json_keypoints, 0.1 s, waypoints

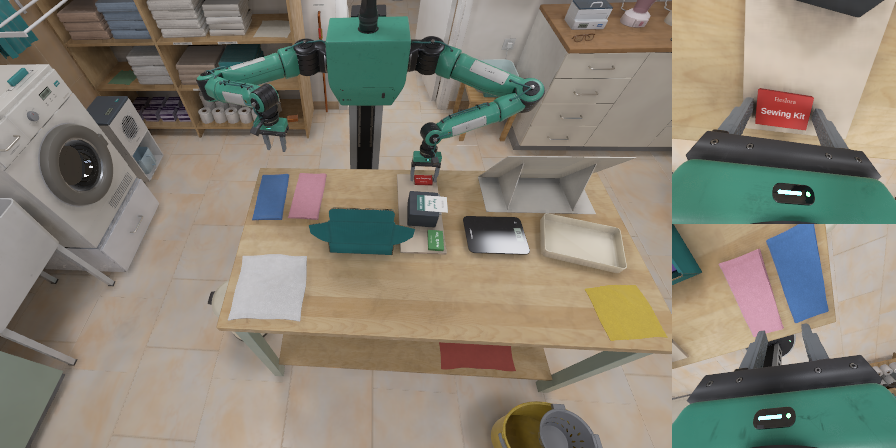R 484 -332 1142, 0 0 -100, -14 -99 0, 50. L 412 255 911, 20 0 -98, -4 -100 -1, 86. Base. Camera 1433 0 1988, -58 -8 -81, -7 100 -5
{"right": {"points": [483.6, -331.3, 1262.2, 488.5, -297.0, 1142.1, 478.5, -366.2, 1142.3]}, "left": {"points": [387.7, 254.9, 1028.5, 410.2, 201.9, 910.7, 414.2, 307.7, 911.4]}, "base": [0.0, 0.0, 0.000]}

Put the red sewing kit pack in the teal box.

{"right": {"points": [483.5, -332.0, 1262.1, 488.3, -297.2, 1142.1, 478.2, -367.0, 1142.1]}, "left": {"points": [387.7, 254.7, 1028.5, 410.5, 210.4, 910.6, 413.9, 299.2, 911.5]}, "base": [0.3, -0.3, 0.000]}
